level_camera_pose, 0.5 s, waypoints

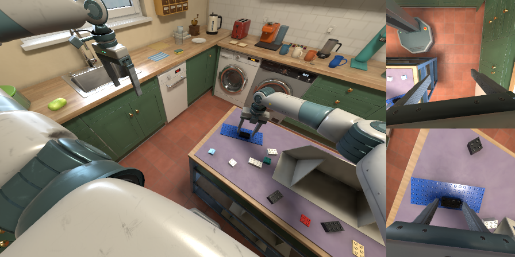R 316 614 472, 0 100 0, 94 0 -34, 75. L -288 326 496, 0 100 0, -86 0 51, 128. Base. Camera 1530, 0 78 63, 100 0 0
R579654368500600500594500466075 L428581374500600500414500551128 B500500500

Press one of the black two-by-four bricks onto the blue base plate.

R579658368500600499594500466075 L428582374
